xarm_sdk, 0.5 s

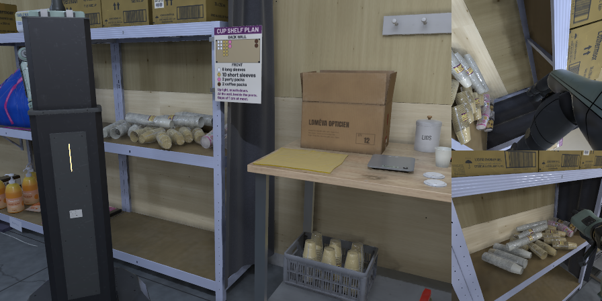R 440 -61 1243, -35 -69 -63, 46 -72 53, 115, tips 19 -13 148, 27 125 149, 5 126 150, -16 126 145. Base. Camera -1785 -71 1326, 92 -32 -23, -33 -94 -1
arm.set_servo_cartesian([440.1, -61.0, 1243.0, 140.3, 34.4, 7.5])
arm.set_gripper_position(850)
arm.move_thumb(19.5, -12.7, 147.6)
arm.move_index(27.3, 125.1, 149.1)
arm.move_middle(5.2, 125.7, 149.9)
arm.move_ring(-16.2, 126.1, 145.4)
base.move(0.0, 0.0, 0.0)

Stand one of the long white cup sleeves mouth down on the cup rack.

arm.set_servo_cartesian([443.4, -62.7, 1241.4, 140.3, 34.5, 7.1])
arm.move_thumb(19.3, -12.7, 147.6)
arm.move_middle(5.1, 125.7, 149.9)
arm.move_ring(-16.3, 126.1, 145.5)
base.move(91.5, -7.5, -9.6)
